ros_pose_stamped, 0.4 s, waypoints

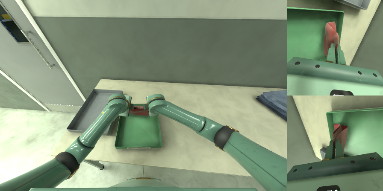R 504 -37 955, 56 10 -82, -81 -15 -57, 4. L 504 91 955, 56 -10 -82, 81 -14 57, 4. Base. Head 0 46. Camera 123 0 1450, 70 0 -72, 0 -100 0
right_pose: {position: {x: 0.5035, y: -0.0374, z: 0.9554}, orientation: {x: -0.732, y: 0.611, z: -0.192, w: 0.230}}
right_gripper: {position: 0.0045}
left_pose: {position: {x: 0.5037, y: 0.0906, z: 0.9554}, orientation: {x: 0.731, y: 0.614, z: 0.190, w: 0.229}}
left_gripper: {position: 0.0045}
base: {forward: 0.0000, left: 0.0000, turn_left: 0.000}
head: {pan: 0.000, tilt: 0.798}

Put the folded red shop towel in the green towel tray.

right_pose: {position: {x: 0.4013, y: -0.0384, z: 0.8799}, orientation: {x: -0.738, y: 0.616, z: -0.176, w: 0.211}}
right_gripper: {position: 0.0021}
left_pose: {position: {x: 0.4012, y: 0.0888, z: 0.8782}, orientation: {x: 0.737, y: 0.618, z: 0.177, w: 0.210}}
left_gripper: {position: 0.0019}
head: {pan: 0.000, tilt: 0.799}
